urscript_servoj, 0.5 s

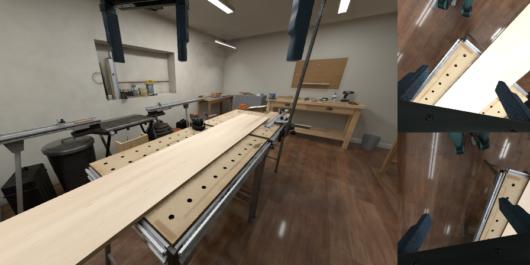R joints 164 16 -122 68 155 -115 46, 333 -117 488, 0 0 -100, 0 100 0, 110. L joints 165 8 -146 56 -17 115 -155, 386 157 495, 0 0 -100, 0 100 0, 110. Torso joints 389. Base. Head 11 20. Camera 121 17 457, 92 18 -35, 19 -98 0
servoj([2.8621, 0.2847, -2.1248, 1.1827, 2.7138, -2.0104, 0.8011]) # right
rq_move(0) # right
servoj([2.8861, 0.1471, -2.5443, 0.9774, -0.2912, 2.0111, -2.7078]) # left
rq_move(0) # left
set_torso([0.389])
set_base([0.000, 0.000, 0.0000])
set_head([0.1939, 0.3548])

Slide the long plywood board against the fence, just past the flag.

servoj([2.8630, 0.2858, -2.1251, 1.1838, 2.7134, -2.0104, 0.8009]) # right
set_base([-0.025, 0.075, 0.0131])
